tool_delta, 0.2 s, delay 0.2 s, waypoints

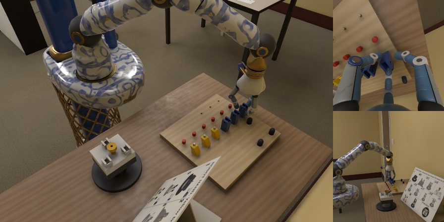R 272 641 653, -1 100 0, 95 1 -30, 35, tips 0 -25 147, 22 13 146, -22 13 147. Base. Camera 704, -1 71 71, 100 2 0

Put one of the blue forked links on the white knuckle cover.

R500500505499500501494t500506500i495497500m504497500 B500500500
